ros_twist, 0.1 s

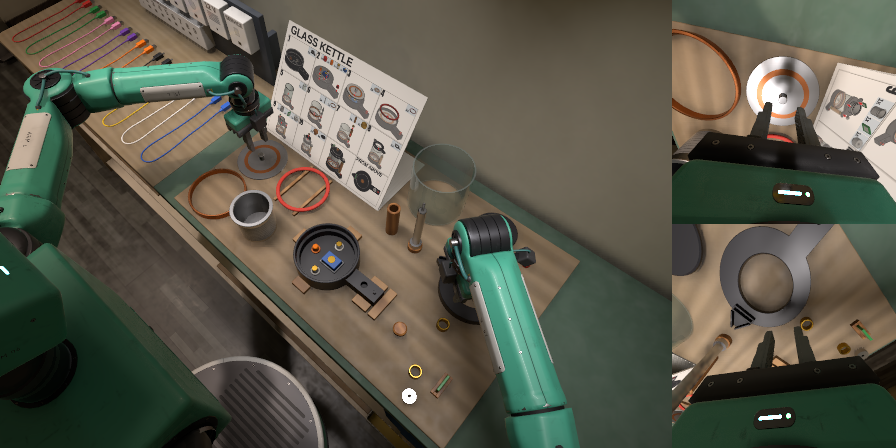R 589 -283 105, 0 1 -100, -64 -77 -1, 30. L 619 334 81, 0 0 -100, 100 -4 0, 34. Base. Camera 217 -350 916, 35 37 -86, 65 -75 -6

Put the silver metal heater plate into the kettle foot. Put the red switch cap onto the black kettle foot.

right_twist: {linear: {x: 0.203, y: -0.095, z: -0.004}, angular: {x: 0.03, y: -0.02, z: 0.58}}
right_gripper: {position: 0.030}
left_twist: {linear: {x: -0.003, y: 0.002, z: -0.037}, angular: {x: 0.00, y: 0.00, z: 0.00}}
left_gripper: {position: 0.037}
cmd_vel: {linear: {x: 0.000, y: 0.000}, angular: {z: 0.00}}
